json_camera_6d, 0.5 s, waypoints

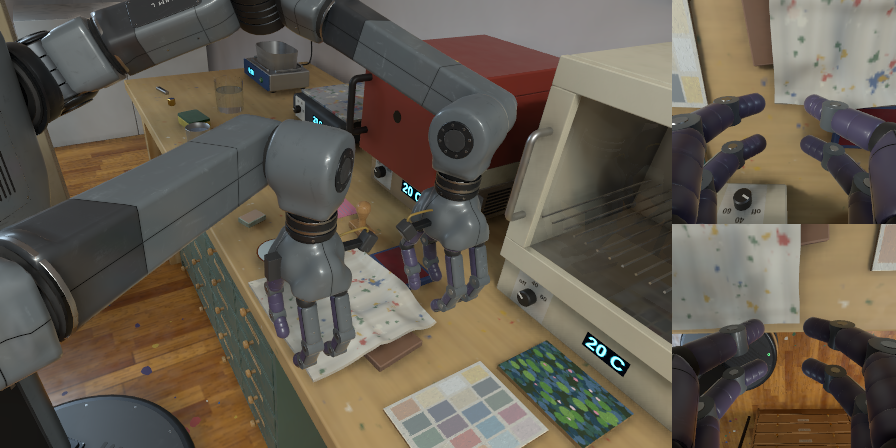R -41 154 646, -7 83 55, 50 51 -70, 35, tips 22 -27 176, 22 28 176, -22 27 176, -22 -27 176. L 161 100 747, -2 82 57, -50 -50 71, 35, tips 22 27 176, 22 -27 176, -22 -27 176, -22 27 176. Camera 568, 5 -83 -56
{"right": {"position": [-0.041, 0.154, 0.646], "rotation": [0.866, -0.225, 0.446, 0.495, 0.508, -0.705], "gripper": 0.035, "thumb": [0.022, -0.027, 0.176], "index": [0.022, 0.028, 0.176], "middle": [-0.022, 0.027, 0.176], "ring": [-0.022, -0.027, 0.176]}, "left": {"position": [0.161, 0.100, 0.747], "rotation": [-0.868, 0.265, -0.420, -0.496, -0.503, 0.708], "gripper": 0.035, "thumb": [0.022, 0.027, 0.176], "index": [0.022, -0.027, 0.176], "middle": [-0.022, -0.027, 0.176], "ring": [-0.022, 0.027, 0.176]}}

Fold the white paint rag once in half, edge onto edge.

{"right": {"position": [-0.039, 0.193, 0.669], "rotation": [0.860, -0.231, 0.456, 0.506, 0.513, -0.694], "gripper": 0.035, "thumb": [0.022, -0.027, 0.175], "index": [0.022, 0.027, 0.176], "middle": [-0.022, 0.027, 0.176], "ring": [-0.022, -0.027, 0.176]}, "left": {"position": [0.157, 0.136, 0.770], "rotation": [-0.862, 0.307, -0.404, -0.507, -0.511, 0.694], "gripper": 0.035, "thumb": [0.022, 0.027, 0.176], "index": [0.022, -0.028, 0.176], "middle": [-0.022, -0.028, 0.176], "ring": [-0.022, 0.027, 0.176]}}
